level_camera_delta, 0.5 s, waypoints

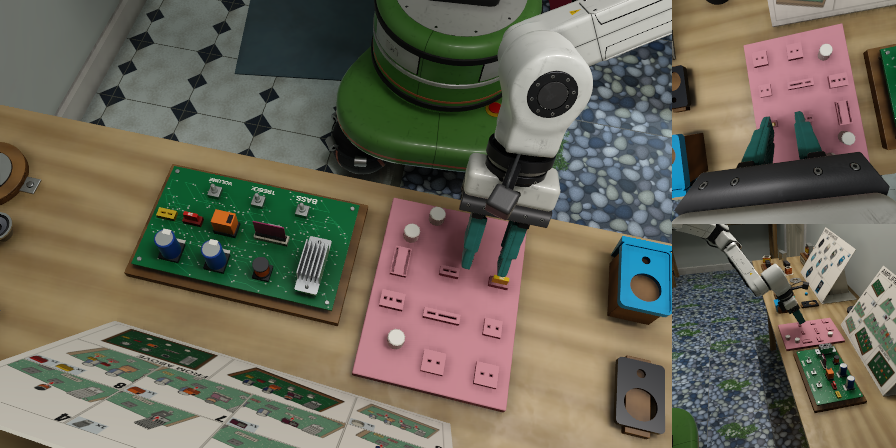R 173 654 296, -11 89 -44, -97 0 24, 31. Camera 1499, -1 89 46, 100 1 0

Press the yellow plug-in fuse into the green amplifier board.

R528507494500500500500
